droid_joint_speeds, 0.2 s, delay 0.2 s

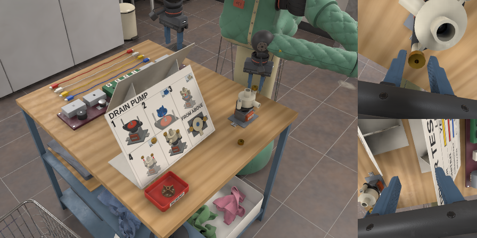R joints 117 31 -105 103 -68 85 -102, 734 -38 331, 0 0 -100, -18 -98 0, 55. L joints 71 62 -69 134 85 -99 84, 560 258 142, 0 0 -100, 24 -97 0, 34. Torso joints 697. Base. Camera 1681 646 948, -62 -43 -65, -57 82 0

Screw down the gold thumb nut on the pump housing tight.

[0.00, 0.00, 0.00, 0.00, 0.00, 0.00, 0.00, 0.50, -0.06, -0.01, 0.07, 0.00, 0.00, -0.03, 2.10, 0.69, 0.001, 0.000, 0.000, 0.00]
